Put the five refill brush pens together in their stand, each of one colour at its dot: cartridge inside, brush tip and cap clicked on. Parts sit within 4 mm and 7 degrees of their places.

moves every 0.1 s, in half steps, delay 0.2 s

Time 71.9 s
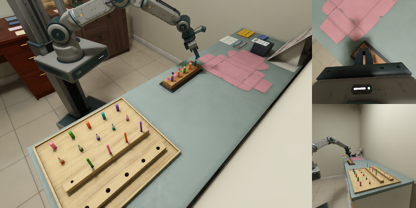C547 R569641474548588504498506400018e454559486

hold
hold
hold
hold
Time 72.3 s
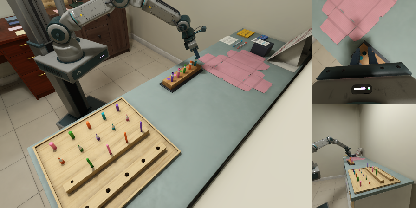C547 R569641474548588504498506400022e454559486

R500484500
R496468496
R484464479500502500500
R471476456
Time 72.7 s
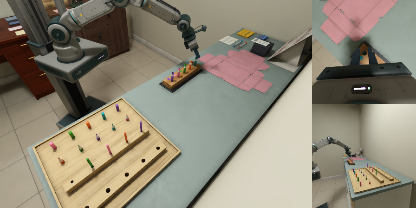C547 R569637474548588504498506400022e454558486

R458486430501506501500
R448494413501512501500
R440498404500514503500
R435500399500516503500e473454470
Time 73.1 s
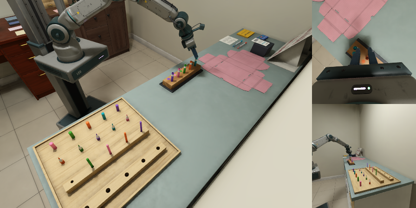C547 R560634460548588502493506400022e449548481

R435498399500518503500
R435496405500518503500
R438498405500520503500
R439500404500522503500
